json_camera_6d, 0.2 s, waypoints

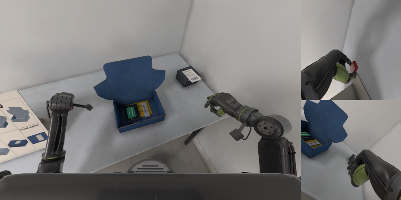R 263 30 536, -19 21 96, -42 -90 11, 0, tips 21 44 81, 17 48 124, 6 43 74, -10 40 66, -22 39 60. L -462 41 642, -56 55 62, 17 81 -56, 12, tips 16 -28 124, 15 -65 125, 6 -45 63, -10 -43 56, -22 -42 51. Base. Head 0 55. Camera 1419, 0 -57 -82
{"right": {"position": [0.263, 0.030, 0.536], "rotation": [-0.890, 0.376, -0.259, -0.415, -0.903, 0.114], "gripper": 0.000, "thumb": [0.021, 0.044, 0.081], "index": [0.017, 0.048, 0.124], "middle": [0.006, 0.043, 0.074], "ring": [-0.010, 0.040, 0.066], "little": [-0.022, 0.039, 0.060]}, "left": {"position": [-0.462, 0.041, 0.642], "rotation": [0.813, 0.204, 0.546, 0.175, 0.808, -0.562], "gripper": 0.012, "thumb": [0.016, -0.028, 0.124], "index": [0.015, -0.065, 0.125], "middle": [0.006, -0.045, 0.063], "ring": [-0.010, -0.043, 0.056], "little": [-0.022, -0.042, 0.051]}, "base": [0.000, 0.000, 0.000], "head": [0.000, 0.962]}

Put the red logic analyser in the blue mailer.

{"right": {"position": [0.263, 0.030, 0.536], "rotation": [-0.889, 0.376, -0.259, -0.415, -0.903, 0.114], "gripper": 0.000, "thumb": [0.021, 0.044, 0.081], "index": [0.017, 0.048, 0.124], "middle": [0.006, 0.043, 0.075], "ring": [-0.010, 0.039, 0.067], "little": [-0.022, 0.038, 0.060]}, "left": {"position": [-0.443, 0.004, 0.667], "rotation": [0.825, 0.255, 0.503, 0.096, 0.815, -0.571], "gripper": 0.000, "thumb": [0.018, -0.048, 0.118], "index": [0.018, -0.047, 0.119], "middle": [0.006, -0.045, 0.063], "ring": [-0.010, -0.041, 0.057], "little": [-0.021, -0.040, 0.052]}, "base": [-0.008, -0.016, 0.074], "head": [0.001, 0.961]}
